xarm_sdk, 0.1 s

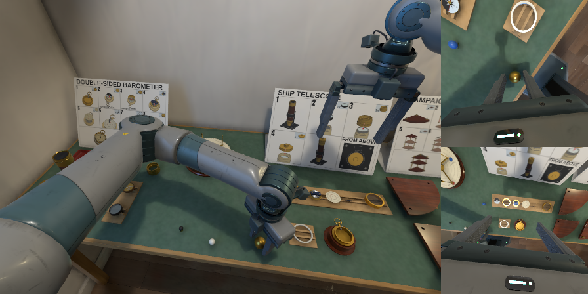R 590 -238 305, 0 0 -100, 0 -100 0, 128. L 406 -56 30, 0 0 -100, -77 -64 0, 48. Base. Head 10 42. Camera 138 13 627, 73 13 -67, 17 -99 0
right.set_servo_cartesian([590.1, -237.8, 304.6, -180.0, 0.1, 0.0])
right.set_gripper_position(850)
left.set_servo_cartesian([406.1, -55.6, 30.3, 180.0, 0.2, -50.1])
left.set_gripper_position(317)
base.move(0.0, 0.0, 0.0)
head.move(9.9, 42.0)

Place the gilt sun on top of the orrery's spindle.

left.set_servo_cartesian([405.9, -55.6, 29.5, 179.9, 0.2, -50.1])
left.set_gripper_position(51)
base.move(0.0, -0.1, 0.0)
head.move(9.8, 42.0)
